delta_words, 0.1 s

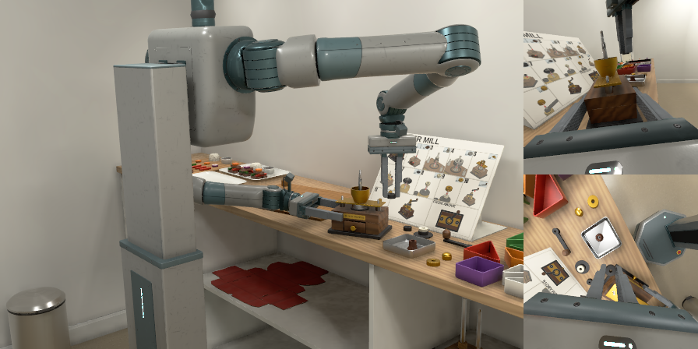R 357 454 1720, 0 100 0, -100 0 4, 23. L 243 549 1861, 88 8 -48, -48 0 -88, 100. Base. Camera 607, -1 22 98, 100 3 0

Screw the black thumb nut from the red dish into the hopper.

R left 63 up 6 away 37 ccw 8 close 13 L right 1 away 1 tipaway 0 close 10 B500500500
